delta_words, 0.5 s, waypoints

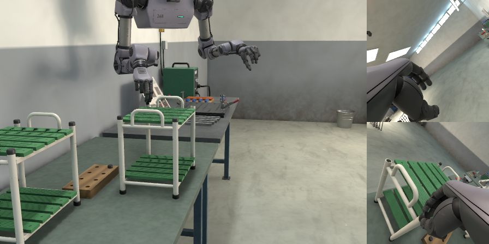R -155 252 1630, 1 100 -2, 30 -2 -95, 11, tips 15 36 122, 22 63 125, 5 62 124, -12 43 56, -28 41 50. L 342 126 1922, 24 77 -59, -20 63 75, 43, tips 15 -18 124, 23 -76 126, 5 -75 126, -11 -40 66, -27 -38 60. Base. Camera 556, 0 21 98, 100 0 0

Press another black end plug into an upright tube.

R right 2 down 1 tipaway 0 close 11t504531485i499481493m500482491r500499501l500500500 L right 0 close 1t500500500i500500500m500500500r500499499l500500499 B500500500
